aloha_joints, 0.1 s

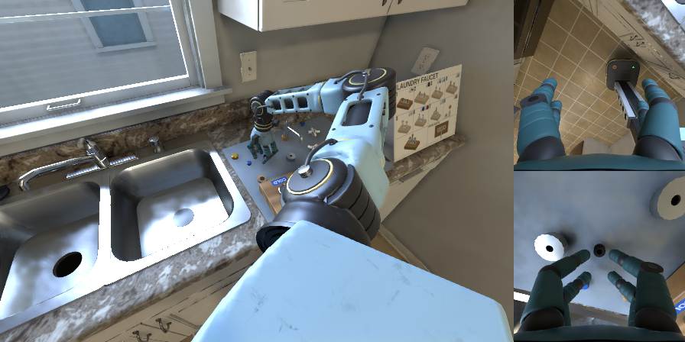R joints 49 100 -73 90 -83 67 2, 329 -592 37, 0 0 -100, -98 22 0, 24, tips 19 -20 131, 19 21 131, -19 20 131, -19 -20 131. L joints 4 119 21 117 -52 96 -56, 350 320 330, 0 0 -100, 0 -100 0, 112, tips 19 66 131, 19 -66 131, -19 -66 131, -19 66 131. Torso joints 781. Base. Head -63 47. Camera 88 -72 567, 31 -61 -73, -89 -45 0
[0.071, 2.085, 0.362, 2.046, -0.913, 1.679, -0.981, 1.00, 0.019, 0.066, 0.131, 0.019, -0.066, 0.131, -0.019, -0.066, 0.131, -0.019, 0.066, 0.131, 0.856, 1.751, -1.278, 1.569, -1.443, 1.162, 0.030, 0.22, 0.019, -0.020, 0.131, 0.019, 0.021, 0.131, -0.019, 0.020, 0.131, -0.019, -0.020, 0.131, 0.781, 0.000, 0.000, 0.000, -1.099, 0.821]

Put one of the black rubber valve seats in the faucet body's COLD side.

[0.071, 2.084, 0.361, 2.046, -0.913, 1.679, -0.981, 1.00, 0.019, 0.066, 0.131, 0.019, -0.066, 0.131, -0.019, -0.066, 0.131, -0.019, 0.066, 0.131, 0.846, 1.741, -1.290, 1.560, -1.444, 1.140, 0.029, 0.13, 0.019, -0.015, 0.129, 0.019, 0.014, 0.129, -0.019, 0.013, 0.129, -0.019, -0.014, 0.129, 0.781, 0.000, 0.000, 0.000, -1.098, 0.821]
